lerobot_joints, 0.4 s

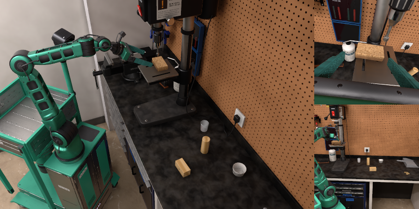R joints 0 -24 39 109 -14 28 16, 583 390 423, 62 58 -53, 69 -73 0, 128. Camera 1186 -859 1329, -29 68 -68, 92 39 -1
{"j1.pos": -0.4, "j2.pos": -23.5, "j3.pos": 38.9, "j4.pos": 109.1, "j5.pos": -14.4, "j6.pos": 28.2, "j7.pos": 15.9, "grip.pos": 100}

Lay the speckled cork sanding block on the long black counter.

{"j1.pos": 0.7, "j2.pos": -22.5, "j3.pos": 40.9, "j4.pos": 108.8, "j5.pos": -12.7, "j6.pos": 27.8, "j7.pos": 15.3, "grip.pos": 100}
